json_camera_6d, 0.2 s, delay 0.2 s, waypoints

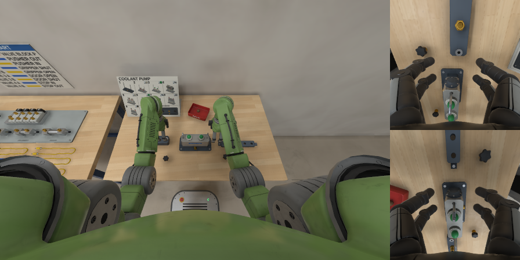R 123 23 780, -1 50 87, 1 87 -50, 73, tips 19 -45 146, 18 45 146, -18 45 147, -18 -45 147. L -191 17 793, 1 50 87, 0 -87 50, 74, tips 19 45 147, 18 -45 147, -18 -45 147, -18 45 147. Base. Head 0 60. Camera 853, 0 -50 -87
{"right": {"position": [0.123, 0.023, 0.780], "rotation": [1.000, -0.002, 0.008, 0.006, 0.866, -0.499], "gripper": 0.073, "thumb": [0.019, -0.045, 0.146], "index": [0.018, 0.045, 0.146], "middle": [-0.018, 0.045, 0.147], "ring": [-0.018, -0.045, 0.147]}, "left": {"position": [-0.191, 0.017, 0.793], "rotation": [-1.000, 0.006, 0.005, -0.003, -0.868, 0.497], "gripper": 0.074, "thumb": [0.019, 0.045, 0.147], "index": [0.018, -0.045, 0.147], "middle": [-0.018, -0.045, 0.147], "ring": [-0.018, 0.045, 0.147]}, "base": [0.000, 0.000, 0.000], "head": [-0.001, 1.046]}

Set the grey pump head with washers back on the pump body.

{"right": {"position": [0.147, 0.020, 0.774], "rotation": [1.000, -0.005, 0.004, 0.006, 0.865, -0.502], "gripper": 0.074, "thumb": [0.019, -0.045, 0.146], "index": [0.018, 0.045, 0.146], "middle": [-0.018, 0.045, 0.147], "ring": [-0.018, -0.045, 0.147]}, "left": {"position": [-0.229, 0.023, 0.807], "rotation": [-1.000, -0.002, -0.004, 0.000, -0.865, 0.502], "gripper": 0.076, "thumb": [0.019, 0.046, 0.147], "index": [0.018, -0.046, 0.147], "middle": [-0.018, -0.046, 0.147], "ring": [-0.018, 0.045, 0.147]}, "base": [0.000, 0.000, 0.000], "head": [0.000, 1.044]}
